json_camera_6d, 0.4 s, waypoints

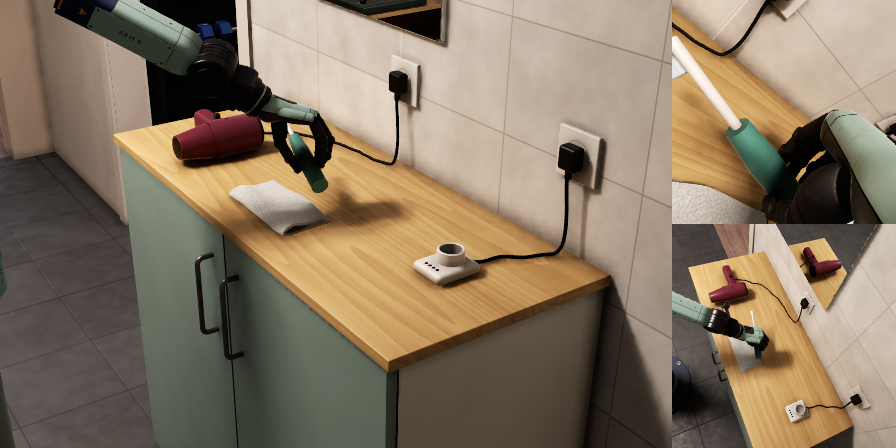R -49 -108 1657, 25 91 32, 92 -33 21, 22, tips 16 28 124, 22 64 125, 4 66 125, -13 62 122, -28 62 109. Camera 731, -1 -90 -44
{"arm": {"position": [-0.049, -0.108, 1.657], "rotation": [-0.297, -0.243, 0.924, 0.921, -0.329, 0.210], "gripper": 0.022, "thumb": [0.016, 0.028, 0.124], "index": [0.022, 0.064, 0.125], "middle": [0.004, 0.066, 0.125], "ring": [-0.013, 0.062, 0.122], "little": [-0.028, 0.062, 0.109]}}

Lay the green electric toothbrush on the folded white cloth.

{"arm": {"position": [-0.072, -0.065, 1.653], "rotation": [-0.474, 0.069, 0.878, 0.840, -0.263, 0.474], "gripper": 0.007, "thumb": [0.016, 0.054, 0.115], "index": [0.021, 0.050, 0.121], "middle": [0.005, 0.057, 0.122], "ring": [-0.012, 0.058, 0.120], "little": [-0.028, 0.062, 0.109]}}
